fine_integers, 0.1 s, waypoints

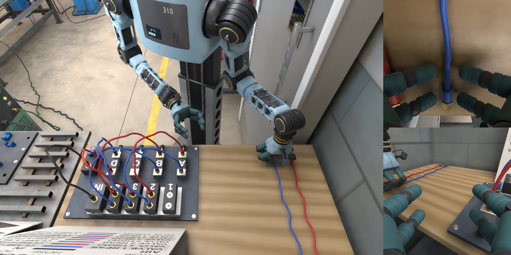R 227 170 939, 46 89 -3, 89 -46 0, 61, tips 19 -38 131, 19 39 131, -19 38 131, -19 -38 131. L 148 472 849, 0 -1 -100, 52 -86 0, 22, tips 19 19 109, 19 -19 109, -19 -20 109, -19 19 109. Base. Camera 670 483 1591, -52 -38 -77, -53 84 -6
22704,17037,93875,-15771,-9653,-15356,6072,1876,-3834,13122,1857,3859,13105,-1857,3801,13083,-1857,-3819,13132,14780,47204,84897,30212,8380,-68,2177,1856,1908,10907,1857,-1889,10899,-1857,-1961,10914,-1857,1912,10890,0,0,0

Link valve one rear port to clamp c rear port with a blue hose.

22759,17065,93843,-15770,-9654,-15359,6061,1877,-3879,13073,1857,3852,13112,-1857,3788,13079,-1857,-3813,13138,14754,47177,83752,30224,8390,-37,2186,1856,1921,10914,1857,-1868,10886,-1857,-1966,10905,-1857,1905,10898,-4,-2,-2
